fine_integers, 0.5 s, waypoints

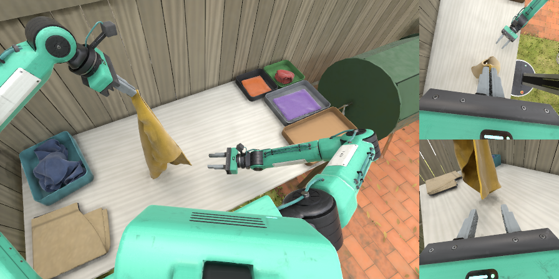R 478 -220 155, 52 82 -26, 85 -53 1, 45. L 566 -4 615, 0 -50 -87, -100 0 0, 3. Base. Camera 79 4 1067, 47 -25 -85, -44 -90 2
47831,-22016,15494,-18469,-10256,-14293,4465,56627,-377,61515,19295,-19283,5117,263,0,0,0

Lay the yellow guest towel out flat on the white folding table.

46456,-17385,14933,-19882,-7924,-16451,4465,56626,-372,61533,19278,-19292,5119,0,-4,11,0
